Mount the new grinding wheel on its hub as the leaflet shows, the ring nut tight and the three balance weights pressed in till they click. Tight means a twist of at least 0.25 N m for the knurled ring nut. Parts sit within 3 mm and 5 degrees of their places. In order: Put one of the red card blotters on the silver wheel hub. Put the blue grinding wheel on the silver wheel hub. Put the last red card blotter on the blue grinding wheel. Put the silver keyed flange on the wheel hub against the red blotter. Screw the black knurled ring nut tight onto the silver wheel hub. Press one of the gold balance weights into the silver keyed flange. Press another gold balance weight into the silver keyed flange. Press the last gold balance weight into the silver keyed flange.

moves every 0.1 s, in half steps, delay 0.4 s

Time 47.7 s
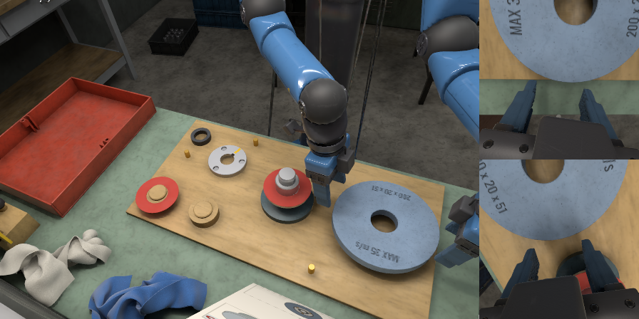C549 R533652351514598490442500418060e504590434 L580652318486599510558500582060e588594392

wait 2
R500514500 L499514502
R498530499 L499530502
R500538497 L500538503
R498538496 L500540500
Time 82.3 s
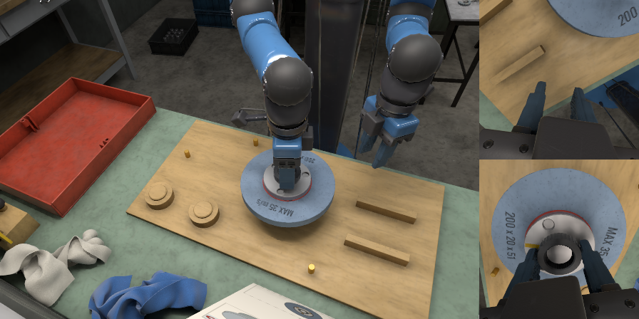C549 R511641357500600500479500402055e498592435 L555642365489599496463500593036e588606439

R501502496500616500500
R501502496500618500500
R501502496500618500500
R501502496498618499500
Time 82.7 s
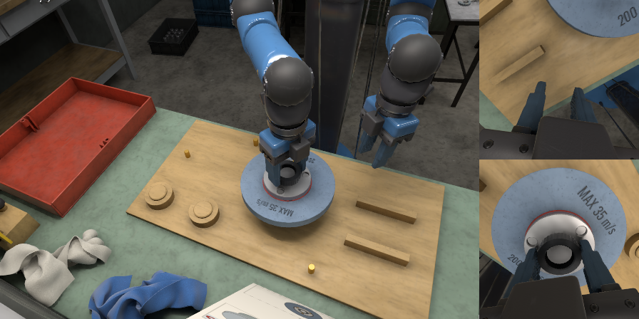C549 R510641357500600500410500456055e498591435 L555642365489599496463500593036e588606439

R502502497498618499500
R501502496500618500500
R501502496500618500500
R501502496500618500500
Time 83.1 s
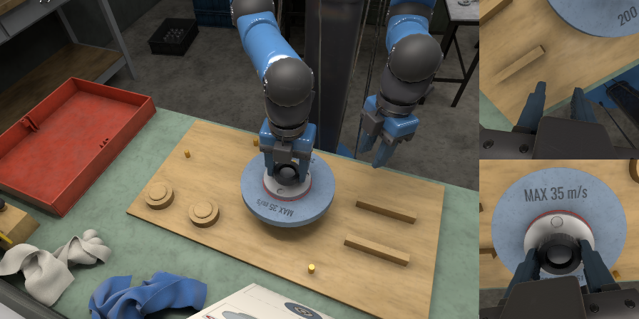C549 R511641357500600500409500542055e498591435 L555642365489599496463500593036e588606439

R501502498500618500500
R501502498500618500500
R501502498500618500500
R501502498500616500500
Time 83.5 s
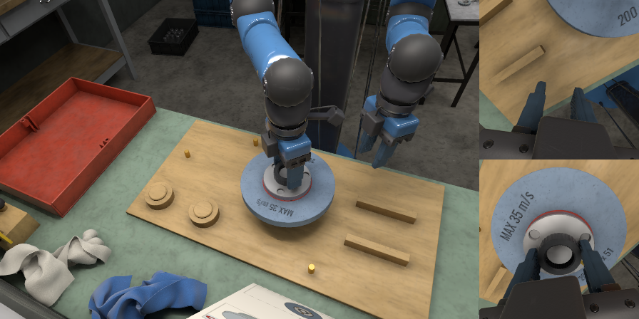C549 R511641357500600500477500597055e498591435 L555642365489599496463500593036e588606439

R502502497500608500500
R502502497500568500500
R502502497500524500500
hold
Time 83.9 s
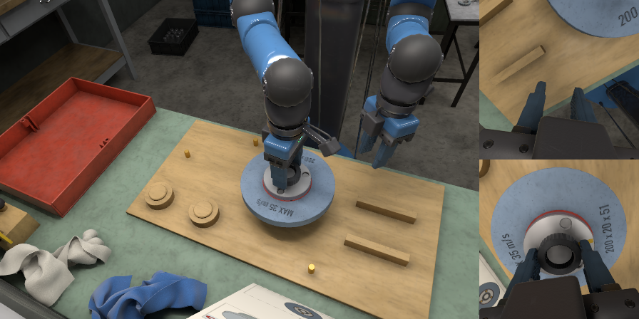C549 R511641357500600500562500579055e498592435 L555642365489599496463500593036e588606439

hold
R501502498500502500515
R501502498500502500510
R502502497500500500500
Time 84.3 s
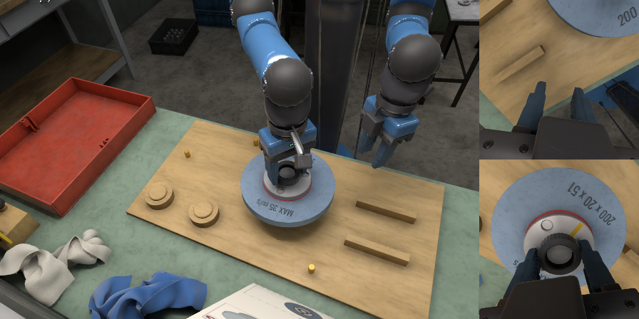C549 R511641357500600500593500538055e498591435 L555642365489599496463500593036e588606439

hold
hold
hold
R499500502500492500500
R499500502500450500500
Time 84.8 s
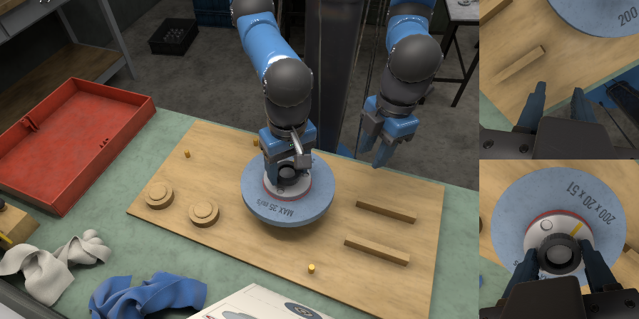C549 R511641356500600500593500537065e498591435 L555642365489599496463500593036e588606439

R499500502500406500500
R500500500500388500500
R500500500500384500500
R500500500500384500500
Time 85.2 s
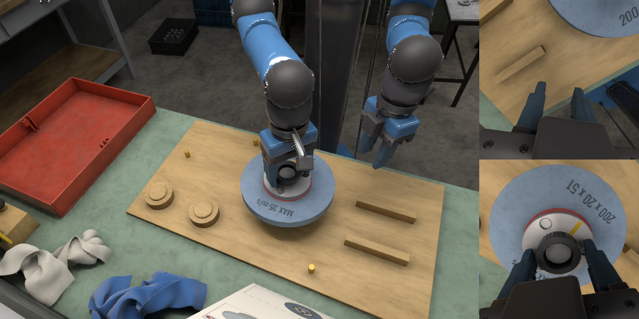C549 R511641356500600500592500540065e498591434 L556642365489599496463500593036e588606439

R500498500500384500500
R502498501500384500500
R502498501500384500500
R500500500500384500500
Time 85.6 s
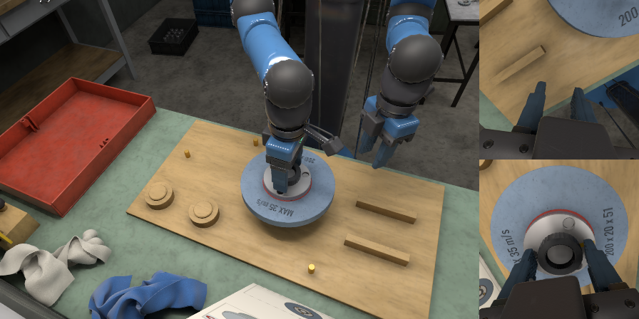C549 R511642356500600500536500593065e498591435 L556642365489599496463500593036e588606439

R500500500500384500500
R499500502500384500500
R499500502500384500500
R498498499500384500500
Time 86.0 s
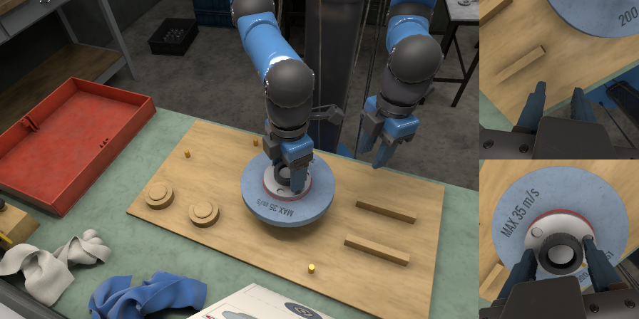C549 R511641356500600500449500586065e498591435 L555642365489599496463500593036e588606439

R500498500500382500500
R500500500500384500500
R502502501500384500500
R500500500500384500500
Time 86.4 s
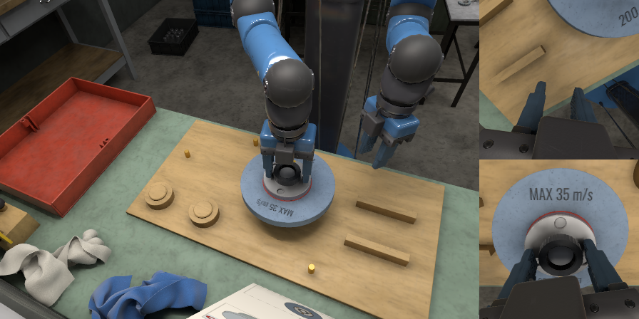C549 R511642356500600500401500514065e498592435 L556642365489599496463500593036e588606439

R500500500500384500500
R500498500499384502500
R500498500499384502500
R500500500500384500500
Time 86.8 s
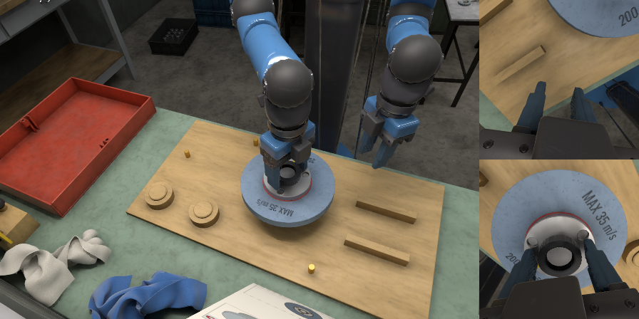C549 R511642356500600500428500431065e498591435 L556642365489599496463500593036e588606439

R500500500500384500500
R500500500500384500500
R502500501500384500500
R502498501500384500500
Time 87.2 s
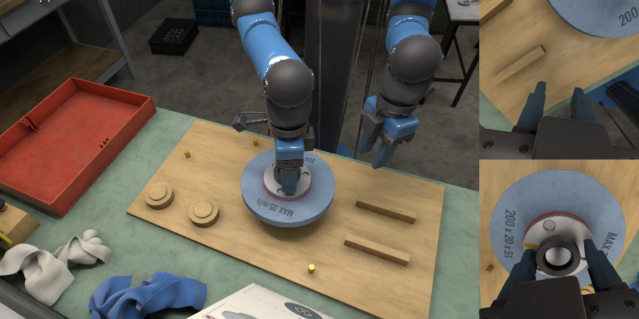C549 R511641356500600500509500400065e498591435 L555642365489599496463500593036e588606439

R500500500500392500481
R500500500500434500500
R500500500500478500500
hold
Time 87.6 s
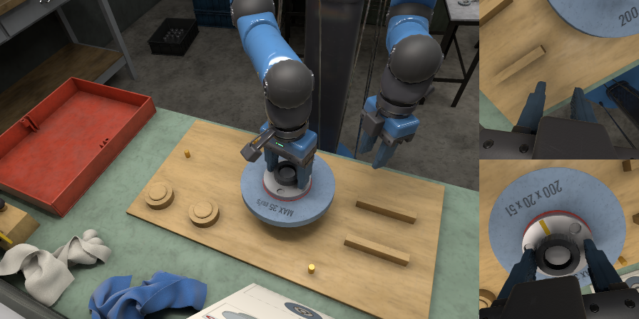C549 R511642356500600500583500445065e498591435 L556642365489599496463500593036e588606439

hold
hold
R504498501498508499500
R504498501498550499500
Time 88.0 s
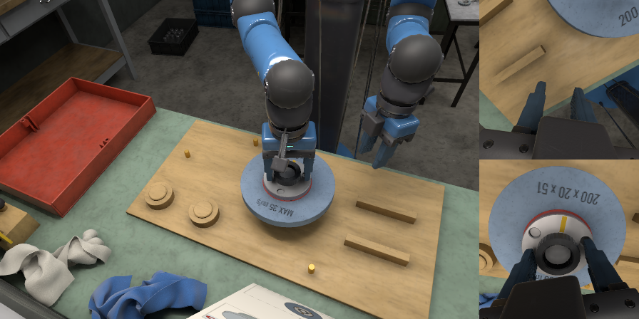C549 R511642356500600500600500494061e498591434 L556642365489599496463500593036e588606439

R504498501500594500500
R504498501500614500500
R504498501498618499500
R506498499498618499500
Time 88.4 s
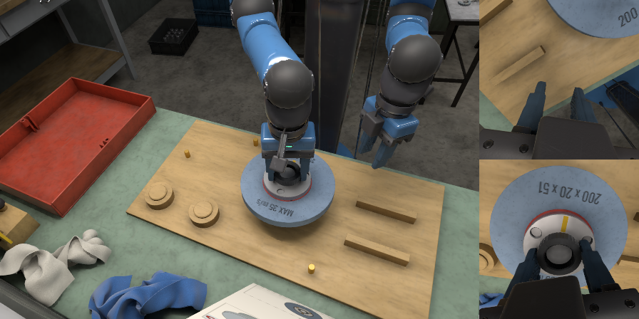C549 R511642356500600500600500491055e498591435 L555642365489599496463500593036e588606439

R506498499498618499500
R506498499498618499500
R506498499498618499500
R507498497498618499500
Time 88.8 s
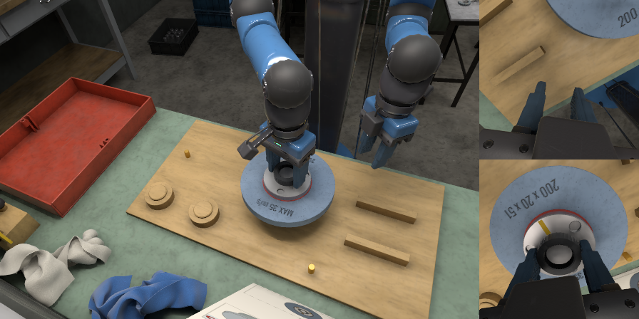C549 R510642356499600500564500423055e498591435 L555642365489599496463500593036e588606439

R507498497498618499500
R506498495500618500500
R506498495500618500500
R506498495497618500500
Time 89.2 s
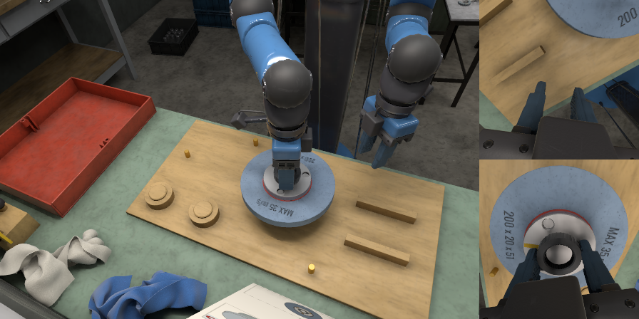C549 R510642357500600500479500402055e498592435 L555642365489599496463500593036e588606439

R505498494497618500500
R505498494497618500500
R505498494499618502500
R503498492499618502500
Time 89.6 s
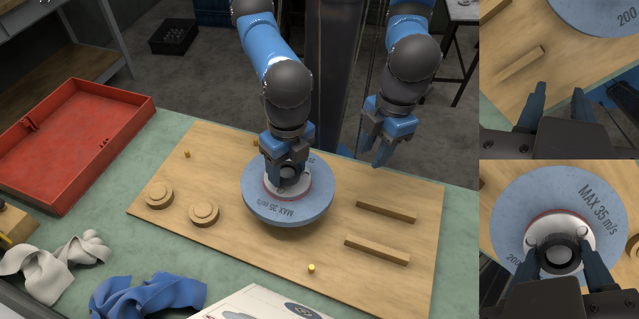C549 R510642357500600501411500455055e498591435 L555642365489599496463500593036e588606439

R502498494499618502500
R502498494499618502500
R501498496499618502500
R501498496500618500500
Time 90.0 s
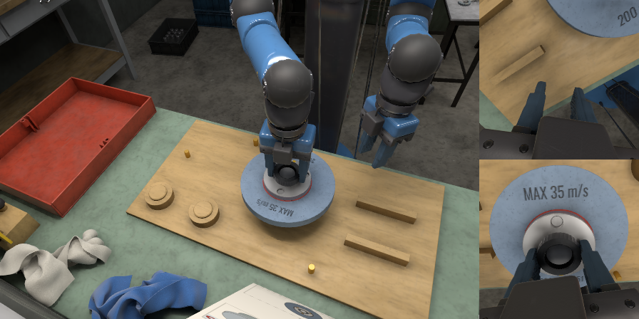C549 R511642357501600501409500542055e498592435 L555642365489599496463500593036e588606439

R501498496500618500500
R500498497500618500500
R500498497500618500500
R500500497500618500500
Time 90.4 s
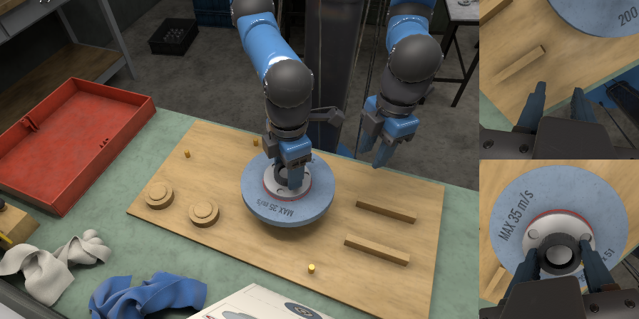C549 R511642357501600500476500597055e498592435 L556642365489599496463500593036e588606439

R501500498500608500500
R500500500500566500500
R500500500500522500500
hold
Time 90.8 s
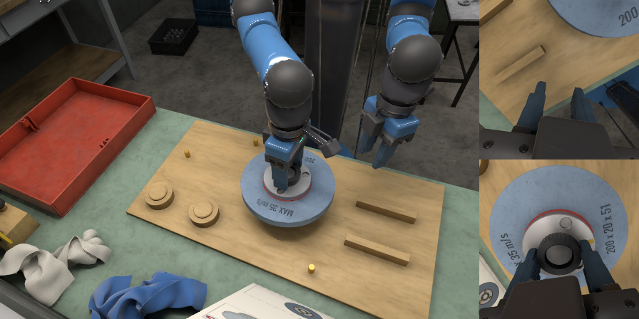C549 R511642356500600499562500579055e498592435 L556642365489599496463500593036e588606439

hold
R500498500500500500514
R500498500500500500510
hold
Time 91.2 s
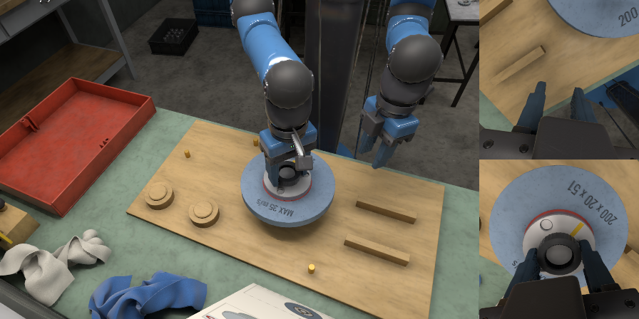C549 R511642356500600499593500538055e498592435 L555642365489599496463500593036e588606439

hold
hold
hold
R500500500500492500500
R500500500500450500500
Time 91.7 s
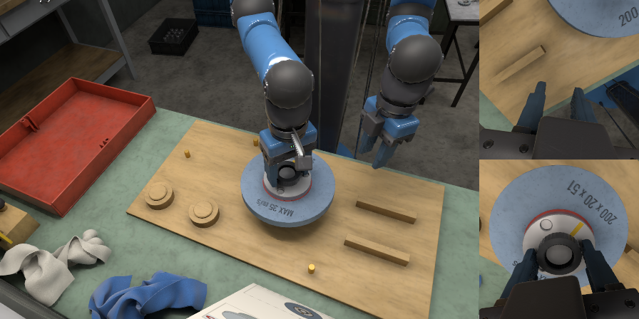C549 R511642356500600499593500537065e498592435 L556642365489599496463500593036e588606439

R502500501500406500500
R502500501500388500500
R500500500500384500500
R500498500500384500500
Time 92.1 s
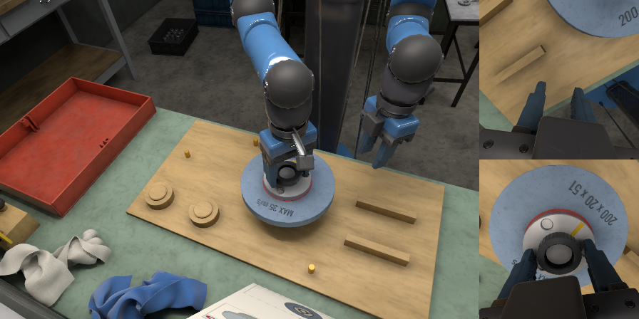C549 R511642356500600499589500545065e498592435 L556642365489599496463500593036e588606439

R500498500500384500500
R500500500500384500500
R499500502500384500500
R499500502500384500500
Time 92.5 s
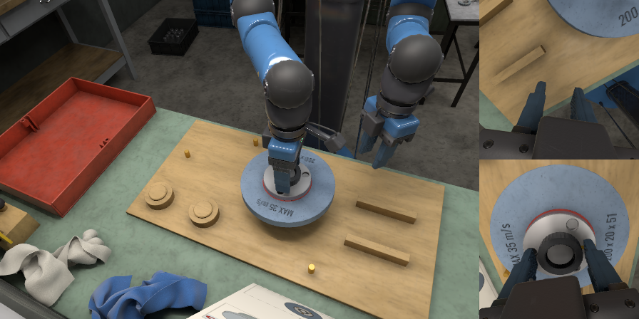C549 R511642356500600500525500597065e498592435 L556642365489599496463500593036e588606439

R500500500500384500500
R500500500500384500500
R500500500499384502500
R500500500499384502500
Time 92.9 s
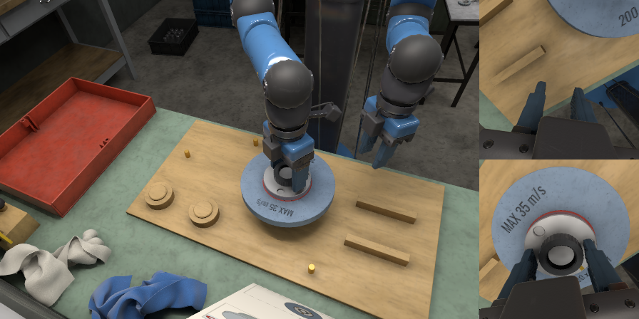C549 R511642356501600500440500580065e498592435 L556642365489599496463500593036e588606439

R502498501500384500500
R502498501502382501500
R500500500500384500500
R500500500500384500500
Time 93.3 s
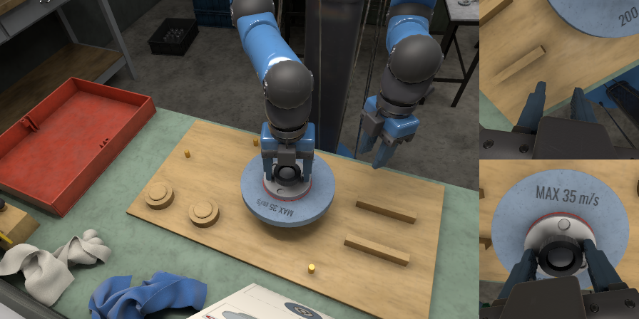C549 R511642356500600500400500503065e498592435 L556642365489599496463500593036e588606439

R499500502500384500500
R499498502500384500500
R500498500500384500500
R500500500500384500500
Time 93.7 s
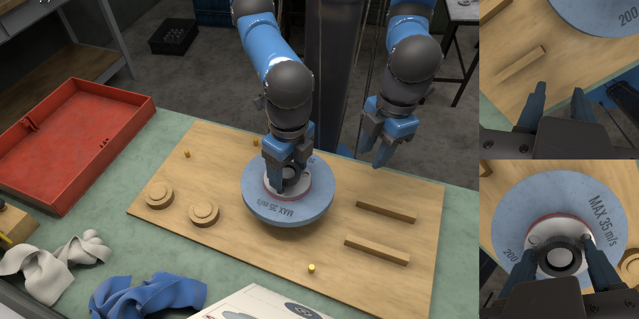C549 R511642356500600500436500423065e498591435 L556642365489599496463500593036e588606439

R500500500500384500500
R500500500498384499500
R500498500498384499500
R500500500499384502500
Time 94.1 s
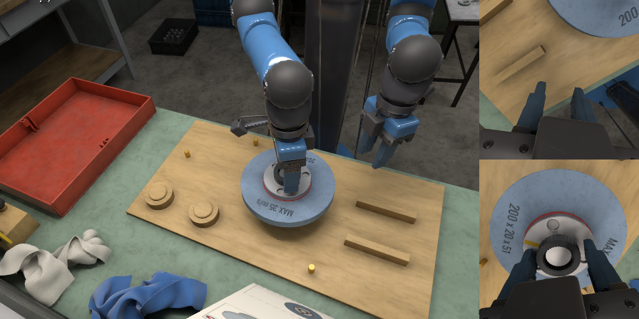C549 R511642356500600500520500402065e498591435 L555642365489599496463500593036e588606439

R500500500499392502482
R502500501500434500500
hold
R500500500500498500500
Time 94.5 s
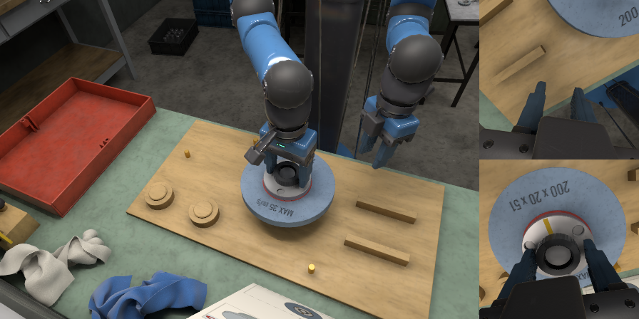C549 R511642356500600500589500455065e498591435 L556642365489599496463500593036e588606439

hold
hold
R503498500500508500500
R503500500500550500490
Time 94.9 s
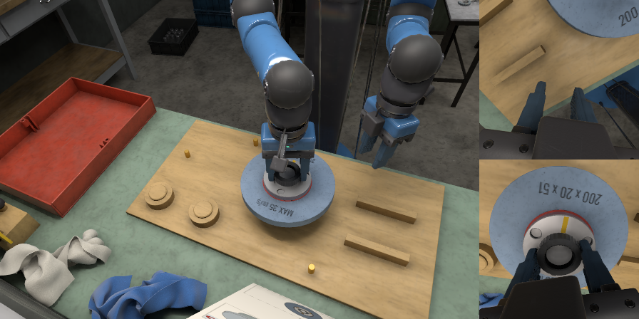C549 R511642356500600500600500493055e498591435 L555642365489599496463500593036e588606439

R503500500498594499500
R503500500498614499500
R503500500500618497500
R504500501500618497500
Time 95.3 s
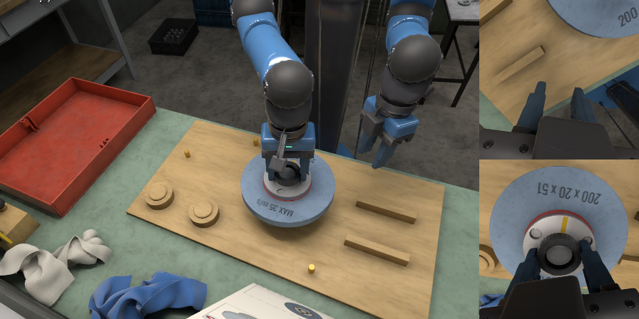C549 R511642356500600500599500486054e498591435 L555642365489599496463500593036e588606439

R506500499498618499500
R506500499500618500500
R506500499500618500500
R507500497498618499500
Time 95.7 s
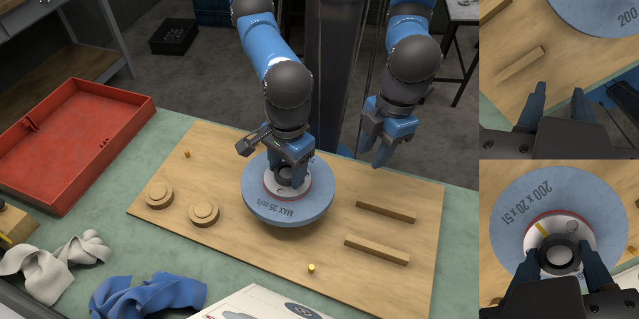C549 R510642356500600500555500416054e498591435 L555642365489599496463500593036e588606439

R505500496498618499500
R505500496500618500500
R505500496500618500500
R504500495498618499500
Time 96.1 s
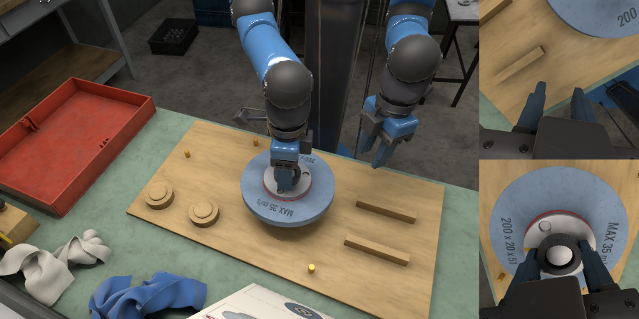C549 R510642357499600500469500405054e498591435 L555642365489599496463500593036e588606439

R502498497498618499500
R502498497500618500500
R502498497500618500500
R502498497499618502500
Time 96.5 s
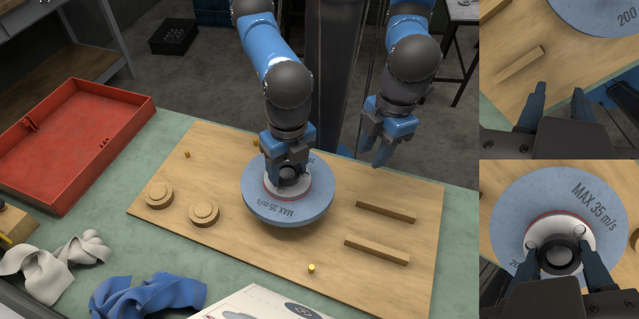C549 R510642357500600501406500465054e498591435 L555642365489599496463500593036e588606439

R502498497499618502500
R502498497499618502500
R502498497500618500500
R501498496500618500500
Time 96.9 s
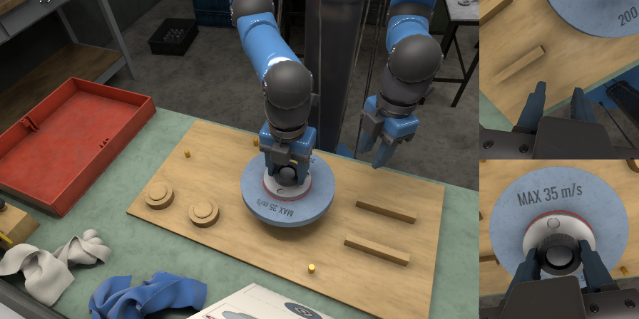C549 R511642357500600501414500552054e498592435 L555642365489599496463500593036e588606439

R501498496500618500500
R502498497500618500500
R502498497500618500500
R501498498500618500500
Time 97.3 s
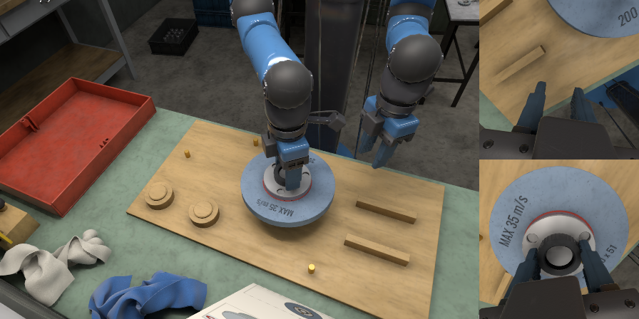C549 R511642357501600500487500599054e498592435 L555642365489599496463500593036e588606439

R501498498500610500500
R501498498500568500500
R501498498500524500500
hold
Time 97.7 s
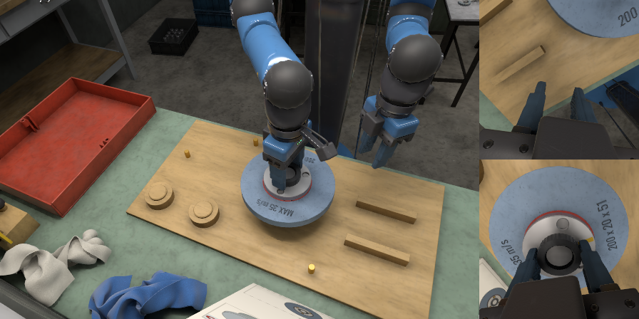C549 R511642357500600500569500572054e498592435 L555642365489599496463500593036e588606439

hold
R501498498500502500514
R501498498500502500511
hold
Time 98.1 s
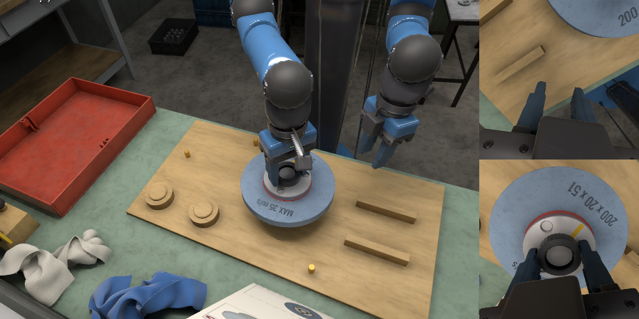C549 R511642356500600499592500538054e498592435 L555642365489599496463500593036e588606439

hold
hold
hold
R500500500500492500500
R500500500500450500500
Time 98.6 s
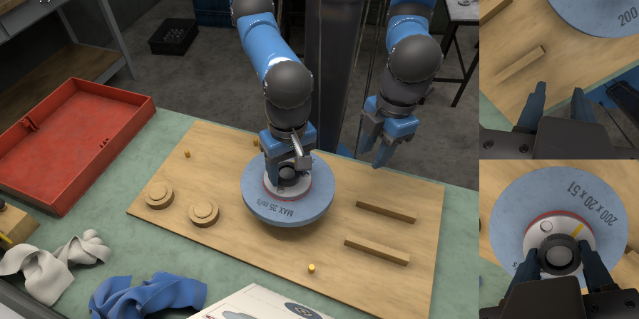C549 R511642356500600499593500537058e498592435 L555642365489599496463500593036e588606439

R500500500500406500500
R499500502500388500500
R499500502500384500500
R502500501500384500500
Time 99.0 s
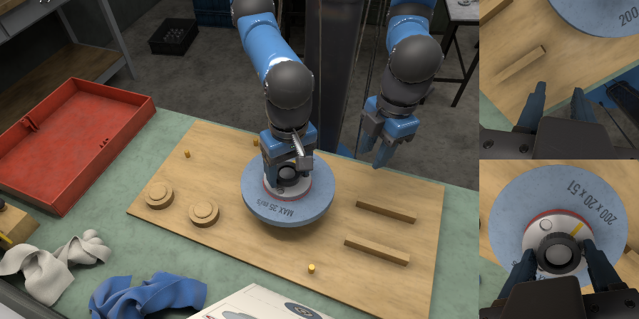C549 R511642356500600499592500540065e498592435 L556642365489599496463500593036e588606439

R502498501500384500500
R500498500500384500500
R500500500500384500500
R500500500500384500500
